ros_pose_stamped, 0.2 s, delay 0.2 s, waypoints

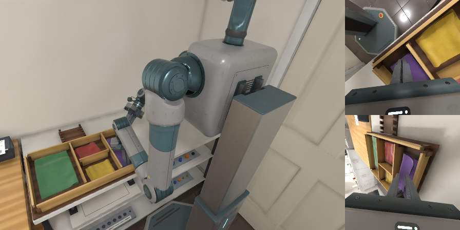R 528 173 93, -24 69 -69, -1 -71 -71, 21. L 348 232 24, -4 -8 -100, 50 86 -9, 4. Base. Camera -319 550 855, 62 -56 -56, -60 -79 12
right_pose: {position: {x: 0.5276, y: 0.1727, z: 0.0933}, orientation: {x: -0.917, y: -0.043, z: 0.114, w: 0.380}}
right_gripper: {position: 0.0210}
left_pose: {position: {x: 0.3481, y: 0.2319, z: 0.0241}, orientation: {x: -0.259, y: -0.965, z: 0.045, w: 0.010}}
left_gripper: {position: 0.0038}
base: {forward: 0.0000, left: 0.0000, turn_left: 0.000}

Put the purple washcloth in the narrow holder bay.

right_pose: {position: {x: 0.5277, y: 0.1721, z: 0.0934}, orientation: {x: -0.917, y: -0.043, z: 0.108, w: 0.380}}
left_pose: {position: {x: 0.3474, y: 0.2297, z: 0.0330}, orientation: {x: -0.235, y: -0.972, z: -0.003, w: -0.003}}
left_gripper: {position: 0.0000}
base: {forward: 0.0000, left: -0.0002, turn_left: -0.001}
